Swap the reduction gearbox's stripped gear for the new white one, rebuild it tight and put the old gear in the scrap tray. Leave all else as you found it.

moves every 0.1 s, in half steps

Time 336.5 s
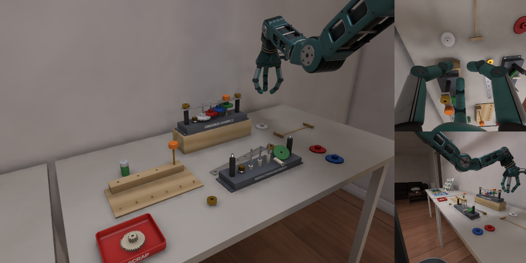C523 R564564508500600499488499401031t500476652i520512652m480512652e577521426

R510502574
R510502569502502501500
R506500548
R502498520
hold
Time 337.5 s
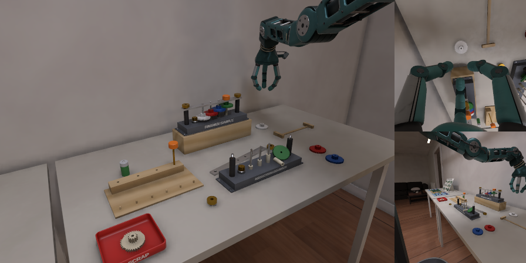C523 R566565520500600500482500402032t500476652i521512652m479512652e577503438

R500502496501520498500t500504499i496498499m504497499
R500502496501518498500t500501500i499500500m501500500
R500500496500512500500
hold
R500500500
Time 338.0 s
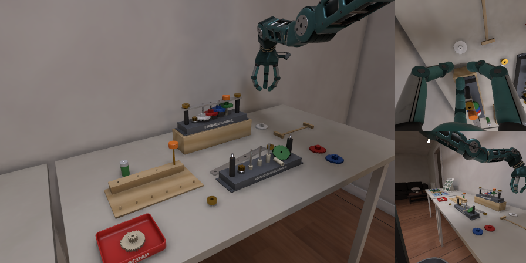C523 R566565519500600500471500404029t500477652i520511652m480511652e575503438

hold
hold
R500508500e501510498
R500520500e501522498
R500532500e501534498
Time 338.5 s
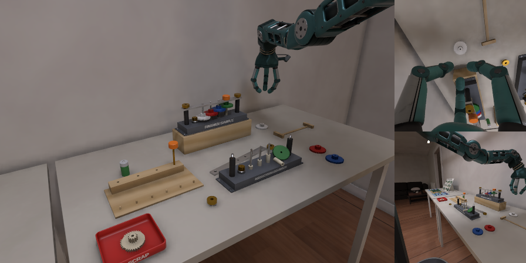C523 R566568519500600500471500404029t500477652i520512652m480511652e575505438

R500542500e501542498
R500554500e500544500
R500556500e500544500
R500550500e500544500
R500546500e500544500
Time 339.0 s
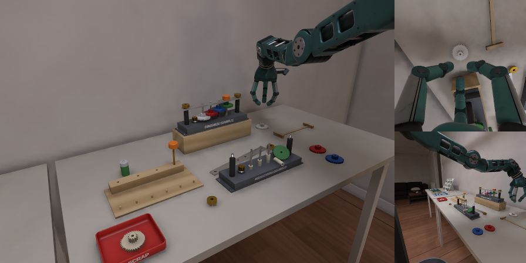C523 R566582519500600500471500404029t500477652i520512652m480511652e575517438

R499542502e500546500
R499542502e498546499
R500544500e499548497
R500544500e501548498
R500546500e500546500
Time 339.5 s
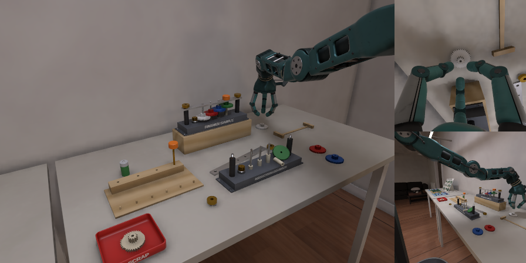C523 R566593519500600500471500404029t500477652i520512652m480511652e575529438

R500542500e501546498
R500532500e499548497
R500520500e499534497
Re499512497
hold
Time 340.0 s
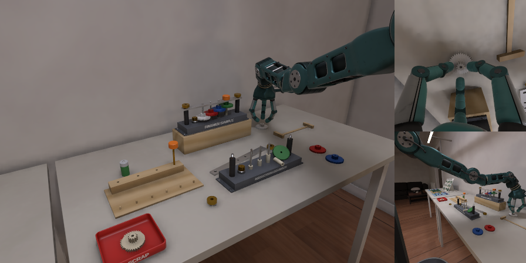C523 R566600519500600500471500404029t500477652i520512652m480511652e575539438

hold
hold
hold
R498504499
R498508499
R500510500
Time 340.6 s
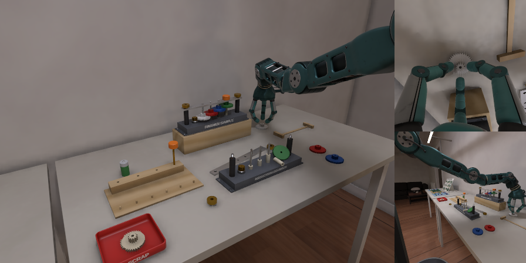C523 R566601519500600500471500404029t500477652i520512652m480511652e575538438

R500510500
R500512500
R500512500
R500510500
R500508500
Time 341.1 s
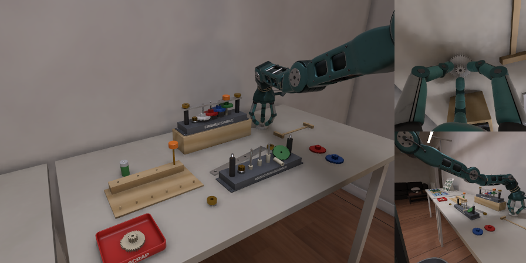C523 R566604519500600500471500404029t500477652i520512652m480511652e575537438

R500506500
R500506500
R500504500
hold
hold
Rt500505500i497498500m503498500
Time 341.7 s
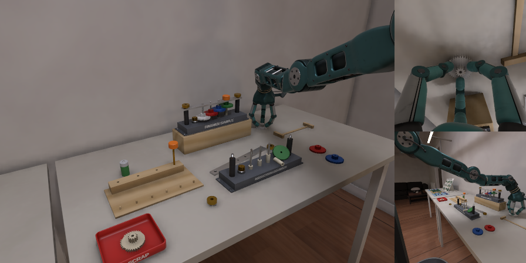C523 R566605519500600500471500404029t500477652i520512652m480511652e575537439

hold
Rt500505500i496498500m504498500
Rt500505500i496498500m504498500
Rt500505500m504498500
Rt500505500i496498500m504498500
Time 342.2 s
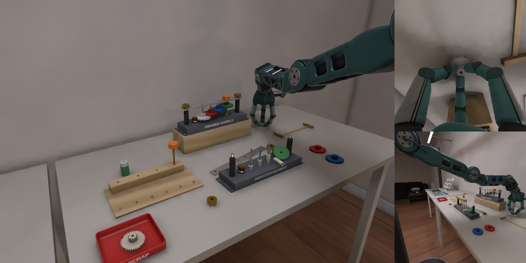C523 R566605519500600500471500404015t500486652i515509652m486508652e575537438

Rt500505500i496498500m504498500
Rt500500499i499499500m499500500
Rt500506497i493496496m507496496
Rt500512493i486492491m515491491
Rt500516491i481489487m520488487
Rt500515492
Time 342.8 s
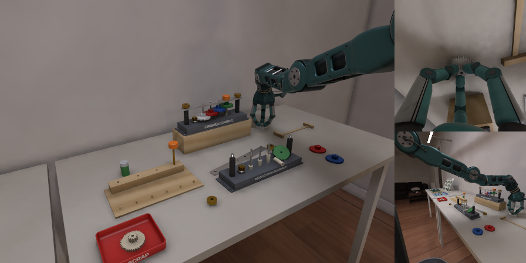C523 R566605519500600500471500404010t500489651i512507651m487507652e575537438

Ri482490489
hold
hold
R500496500
R500490500
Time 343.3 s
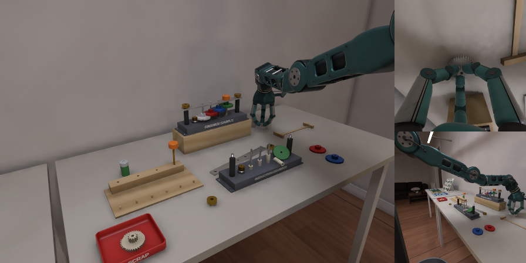C523 R566605519500600500471500404010t500489651i512507651m487507652e575537438

R501488498
R500488500
R500488500
R500488500
hold
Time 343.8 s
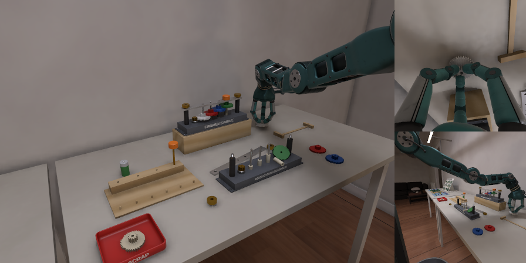C523 R566601519500600500471500404010t500489651i512507651m487507652e575538438

hold
hold
R500496500
R500488500e501490498
R500476500e501476498
R500464500e501468498
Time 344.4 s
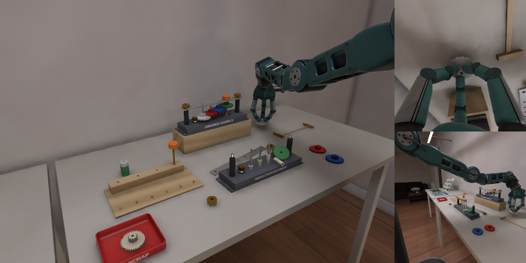C523 R566599519500600500471500404010t500489651i512507651m487507652e575536438

R501454498e501468498
R500454500e501466498
R500462500i482491489m520488487e501466498
R500468500i482491490e501466498
R500468500i482491490e501466498
